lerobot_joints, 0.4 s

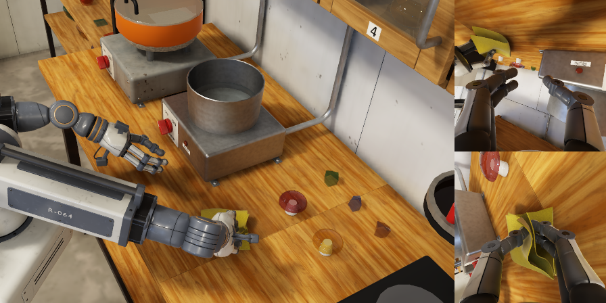R joints 85 78 8 46 -71 75, 257 -621 33, 69 -13 -71, -72 -18 -67, 0, tips 0 -9 145, 12 5 147, -12 6 146. L joints -56 83 26 34 -30 -118, 356 -400 118, 23 -83 -50, 91 37 -19, 40, tips 0 29 146, 12 -28 146, -12 -28 147. Torso joints 663. Camera -507 -753 967, 73 16 -66, 26 -96 6
{"right_j1.pos": 84.9, "right_j2.pos": 78.5, "right_j3.pos": 7.6, "right_j4.pos": 45.9, "right_j5.pos": -70.6, "right_j6.pos": 74.7, "right_grip.pos": 0, "right_thumb_x.pos": 0.0, "right_thumb_y.pos": -9.5, "right_thumb_z.pos": 145.2, "right_index_x.pos": 11.5, "right_index_y.pos": 5.2, "right_index_z.pos": 146.6, "right_middle_x.pos": -11.5, "right_middle_y.pos": 6.1, "right_middle_z.pos": 145.9, "left_j1.pos": -55.7, "left_j2.pos": 83.5, "left_j3.pos": 25.5, "left_j4.pos": 34.2, "left_j5.pos": -29.5, "left_j6.pos": -117.7, "left_grip.pos": 32, "left_thumb_x.pos": 0.0, "left_thumb_y.pos": 29.3, "left_thumb_z.pos": 145.5, "left_index_x.pos": 11.5, "left_index_y.pos": -28.1, "left_index_z.pos": 146.4, "left_middle_x.pos": -11.5, "left_middle_y.pos": -27.8, "left_middle_z.pos": 146.7, "t1.pos": 663.2}

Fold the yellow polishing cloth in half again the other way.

{"right_j1.pos": 87.3, "right_j2.pos": 79.2, "right_j3.pos": 9.2, "right_j4.pos": 45.8, "right_j5.pos": -72.8, "right_j6.pos": 73.5, "right_grip.pos": 23, "right_thumb_x.pos": 0.0, "right_thumb_y.pos": -23.4, "right_thumb_z.pos": 144.9, "right_index_x.pos": 11.5, "right_index_y.pos": 22.1, "right_index_z.pos": 146.2, "right_middle_x.pos": -11.5, "right_middle_y.pos": 23.1, "right_middle_z.pos": 146.9, "left_j1.pos": -55.7, "left_j2.pos": 83.5, "left_j3.pos": 25.5, "left_j4.pos": 34.2, "left_j5.pos": -29.5, "left_j6.pos": -117.7, "left_grip.pos": 32, "left_thumb_x.pos": 0.0, "left_thumb_y.pos": 29.2, "left_thumb_z.pos": 145.3, "left_index_x.pos": 11.5, "left_index_y.pos": -28.5, "left_index_z.pos": 146.3, "left_middle_x.pos": -11.5, "left_middle_y.pos": -27.7, "left_middle_z.pos": 146.8, "t1.pos": 663.2}
